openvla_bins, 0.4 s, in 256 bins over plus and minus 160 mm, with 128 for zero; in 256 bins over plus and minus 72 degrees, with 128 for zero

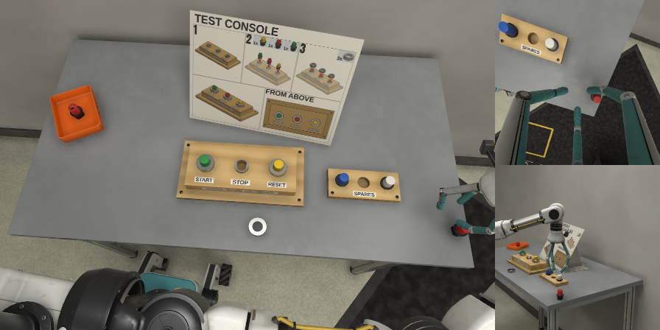R 473 102 761, -1 37 93, 96 25 -9, 44, tips 0 -29 200, 25 14 200, -24 14 200. Base. Camera 871, 0 -38 -93

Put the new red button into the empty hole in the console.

165 147 147 128 129 130 65 128 128 128 128 128 128 128 128 128 128 128 128
